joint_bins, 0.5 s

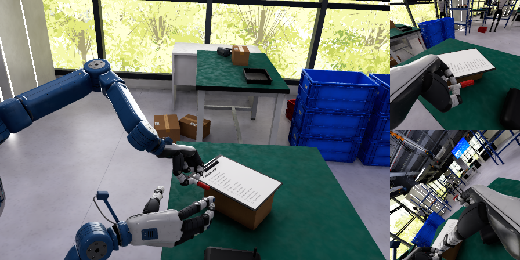R joints 31 17 -25 122 17 -51 99, 778 9 326, 41 91 -9, 91 -41 9, 136, tips 21 -15 175, 30 148 177, 6 149 178, -18 150 173, -40 147 146. L joints 110 51 -115 115 -131 72 -42, 812 261 190, 42 -32 -85, -60 -80 0, 2, tips 25 -48 155, 26 -80 157, 9 -64 90, -14 -61 80, -31 -59 73. Torso joints 320. Camera 797 -729 938, 0 88 -47, 100 2 4

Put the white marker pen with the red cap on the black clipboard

128 128 128 128 128 128 128 255 128 128 128 128 128 128 128 128 128 128 128 128 128 128 128 123 109 131 72 139 126 123 1 128 128 128 128 128 128 128 128 127 128 128 128 128 128 127 128
